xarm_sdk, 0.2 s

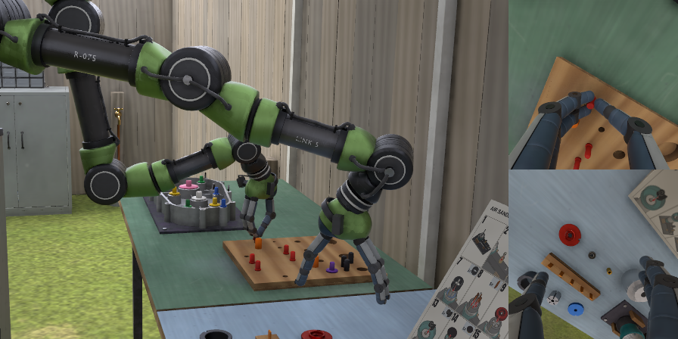R 707 -237 133, 0 -1 -100, 94 -34 0, 126, tips 0 -75 146, 12 74 147, -12 74 147. L 505 342 50, -6 -5 -100, 69 72 -8, 1, tips 0 9 146, 12 -7 146, -12 -9 147. Base. Camera 668 -1392 567, -10 97 -20, 99 11 3
right.set_servo_cartesian([706.7, -236.8, 133.5, -180.0, 0.4, 70.2])
right.set_gripper_position(850)
right.move_thumb(0.0, -74.9, 145.6)
right.move_index(11.5, 73.6, 146.7)
right.move_middle(-11.5, 73.6, 146.7)
left.set_servo_cartesian([505.4, 341.7, 49.7, -175.4, -0.6, 135.9])
left.set_gripper_position(4)
left.move_thumb(0.0, 9.4, 145.8)
left.move_index(11.5, -7.1, 146.4)
left.move_middle(-11.5, -9.3, 147.0)
base.move(0.0, 0.0, 0.0)

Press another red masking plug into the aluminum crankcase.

right.set_servo_cartesian([706.8, -236.8, 133.5, -180.0, 0.4, 70.2])
left.set_servo_cartesian([504.3, 341.0, 71.0, -175.3, -0.7, 135.9])
left.set_gripper_position(0)
left.move_thumb(0.0, 6.2, 144.7)
left.move_index(11.5, -5.3, 145.7)
left.move_middle(-11.5, -5.7, 145.8)
